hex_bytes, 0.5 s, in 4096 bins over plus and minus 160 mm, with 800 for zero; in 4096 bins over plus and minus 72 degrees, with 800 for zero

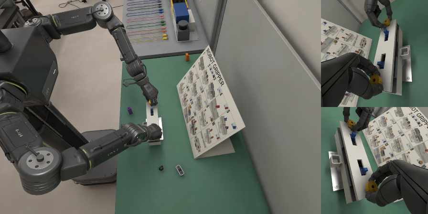R -86 788 366, -1 100 -2, 71 3 70, 17, tips 13 25 104, 21 56 106, 6 54 105, -8 34 51, -17 33 46. L -105 789 564, -2 100 2, -70 -2 72, 17, tips 13 -26 104, 20 -55 105, 5 -57 105, -8 -33 51, -17 -33 45. Base. Camera 912, -5 83 56, 100 7 0

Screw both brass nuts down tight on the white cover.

7F780C7FE7FA800D36F838008008008008008008008008008017FF7F47FC80D7ED8007F77FE7FC7FAD31F767FB7F77F580080080080880F7FF7FB7FC7E07FD7F37F1800800800
